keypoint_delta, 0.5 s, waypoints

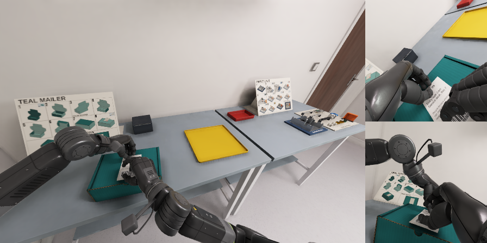R -193 381 268, -77 53 36, -17 -71 68, 11, tips 15 29 125, 16 65 125, 7 43 74, -10 41 66, -22 39 60. L -212 407 361, 17 98 10, -20 13 -97, 7, tips 15 -36 125, 21 -58 125, 4 -59 125, -13 -59 122, -27 -61 109. Base. Head -20 29. Camera 506, 1 54 84, 100 -2 0

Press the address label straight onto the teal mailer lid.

R566469540503520478493477520t500480500i500520500m500500500r500500499l500500500 L514496462498500493500499502t499502500i499500501m500500501r500500500l500500500 B500500500 E503501
